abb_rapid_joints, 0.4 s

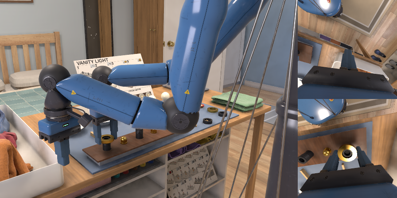R joints -46 34 55 0 -89 59, 457 180 878, 0 0 -100, 21 98 0, 55. L joints 35 2 111 0 -112 -35, 370 420 930, 0 0 -100, 0 100 0, 0. Torso joints 758. Base. Camera -226 811 1319, 58 -75 -31, -79 -61 0
T_ROB_R: MoveAbsJ [-46.4,33.6,55.1,0.1,-89.0,58.6], vmax, fine, tool0;
T_ROB_R: g_MoveTo 54.8;
T_ROB_L: MoveAbsJ [35.1,1.6,110.8,-0.2,-112.4,-35.1], vmax, fine, tool0;
T_ROB_L: g_MoveTo 0.0;
Set_torso [758.1];
Set_base [0.0,0.0,0.0];

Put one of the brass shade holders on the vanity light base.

T_ROB_R: MoveAbsJ [-46.4,34.6,48.3,0.1,-83.2,58.6], vmax, fine, tool0;
T_ROB_R: g_MoveTo 44.9;
Set_base [0.1,0.1,0.0];
